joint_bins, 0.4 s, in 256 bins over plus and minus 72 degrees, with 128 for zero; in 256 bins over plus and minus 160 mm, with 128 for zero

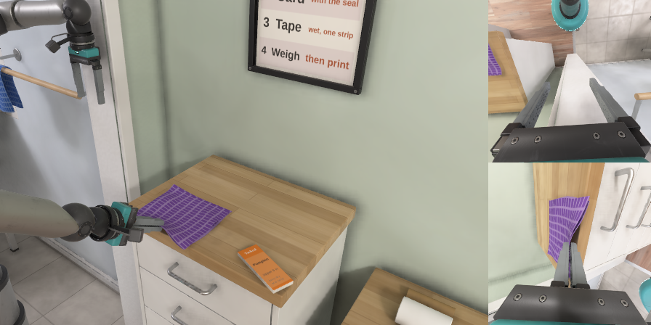R joints 88 128 -134 121 -114 -6 88, 249 -440 1043, 84 1 -54, -54 -1 -84, 3. L joints 101 12 -86 87 100 -96 76, 399 -39 1220, 0 0 -100, 0 100 0, 80. Torso joints 416. Camera -252 -1021 1617, 72 50 -48, 58 -82 3

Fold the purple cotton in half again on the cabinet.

127 129 131 130 129 133 128 1 128 128 128 128 128 128 128 255 128
